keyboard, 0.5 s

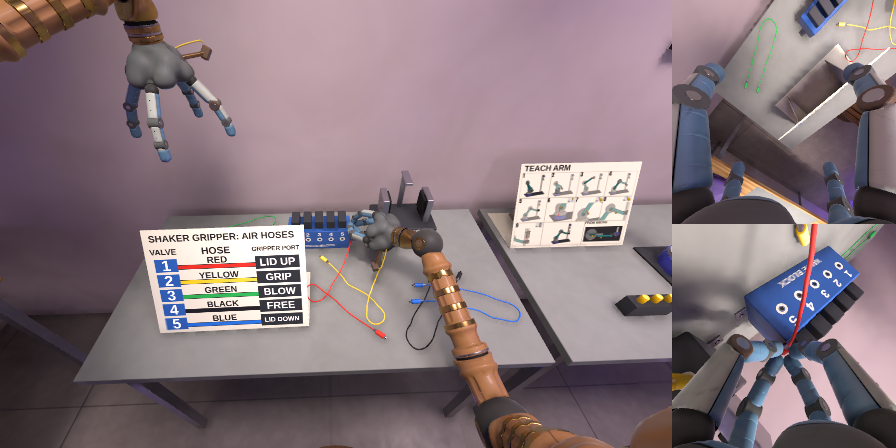R 67 678 694, -63 41 66, -23 -91 34, 8, tips 0 -15 177, 15 8 177, -1 13 177, -14 0 176. L -362 304 634, 0 100 0, 100 0 4, 195, tips 0 110 179, 110 0 179, 0 -110 179, -110 0 179. Base. Camera 781, 0 69 72, 100 0 0

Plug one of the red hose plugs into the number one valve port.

R> a2 f2 z2 index 1 -1 1 middle 0 1 0
